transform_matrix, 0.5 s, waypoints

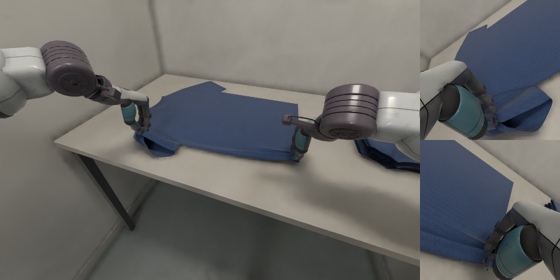R 652 -279 852, -1 0 -100, 94 -35 -1, 0, tips 23 53 150, 29 72 153, 7 68 152. L 721 231 903, -2 0 -100, -94 35 2, 0, tips 23 -51 152, 29 -69 155, 6 -63 151. Base. Head 0 40. Camera 262 0 1241, 77 0 -64, 0 -100 0
right matrix: 0.353 0.936 -0.009 0.652 0.936 -0.353 0.001 -0.279 -0.002 -0.009 -1.000 0.852; gripper: 0.000; thumb: 0.023 0.053 0.150; index: 0.029 0.072 0.153; middle: 0.007 0.068 0.152
left matrix: -0.347 -0.938 -0.016 0.721 -0.938 0.347 0.003 0.231 0.003 0.016 -1.000 0.903; gripper: 0.000; thumb: 0.023 -0.051 0.152; index: 0.029 -0.069 0.155; middle: 0.006 -0.063 0.151
base: 0.000 0.000 0.000
head: 0.001 0.698

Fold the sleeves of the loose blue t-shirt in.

right matrix: 0.352 0.934 -0.056 0.666 0.936 -0.352 0.020 -0.283 -0.001 -0.059 -0.998 0.865; thumb: 0.024 0.067 0.144; index: 0.029 0.058 0.148; middle: 0.006 0.067 0.151
left matrix: -0.347 -0.938 0.003 0.766 -0.938 0.347 0.000 0.216 -0.001 -0.003 -1.000 0.950; thumb: 0.025 -0.071 0.144; index: 0.029 -0.051 0.148; middle: 0.006 -0.061 0.150
